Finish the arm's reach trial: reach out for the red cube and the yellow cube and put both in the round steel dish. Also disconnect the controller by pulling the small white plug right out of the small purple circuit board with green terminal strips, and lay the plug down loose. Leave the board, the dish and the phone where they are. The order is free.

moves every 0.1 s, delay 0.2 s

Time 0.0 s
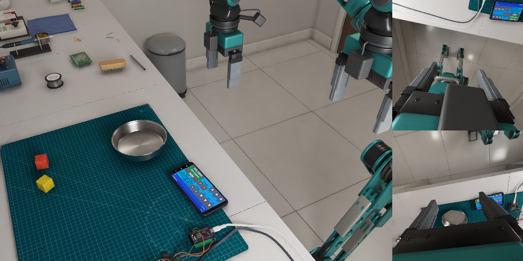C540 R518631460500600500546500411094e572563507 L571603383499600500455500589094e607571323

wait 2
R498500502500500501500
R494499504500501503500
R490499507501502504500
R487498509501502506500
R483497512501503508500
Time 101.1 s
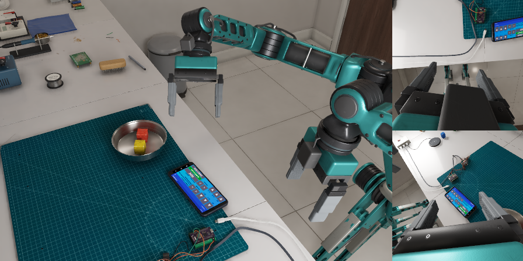C540 R500634423496570429400499504094e553630503 L551641367478598496479500598094e611603318

hold
hold
hold
hold
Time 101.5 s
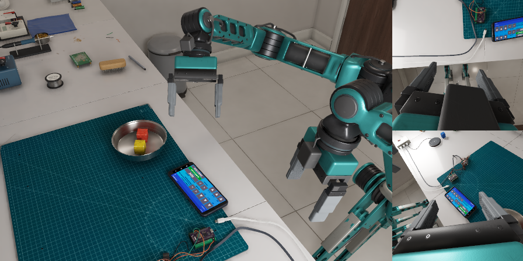C540 R500634423497570429400499504094e553630503 L551641367479598496479500598094e611603318

hold
hold
hold
hold
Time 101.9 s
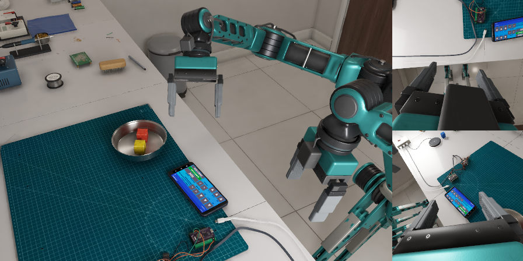C540 R500634423497570429400499504094e553630503 L551641367479598496479500598094e611603318

done
